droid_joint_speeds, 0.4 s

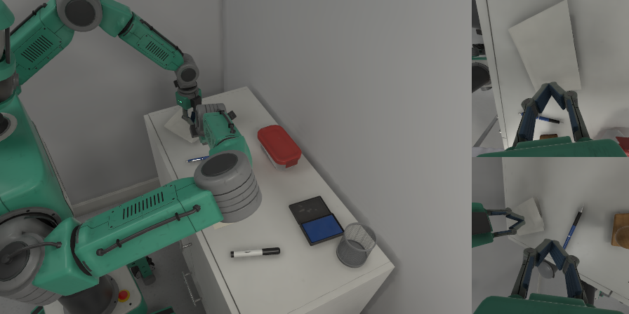R joints 107 19 64 96 -70 -35 82, 531 26 928, 14 54 -83, -21 -80 -56, 0. L joints 129 -10 9 87 -1 -41 -64, 561 160 881, 0 0 -100, 98 20 0, 0. Torso joints 281. Base. Camera 161 -704 1709, 38 56 -73, 83 -56 1

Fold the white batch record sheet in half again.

[0.00, 0.00, 0.00, 0.00, 0.00, 0.00, 0.00, 1.00, -0.12, -0.08, -0.03, 0.10, 0.06, 0.24, 0.18, 1.00, 0.000, 0.000, 0.000, 0.000]
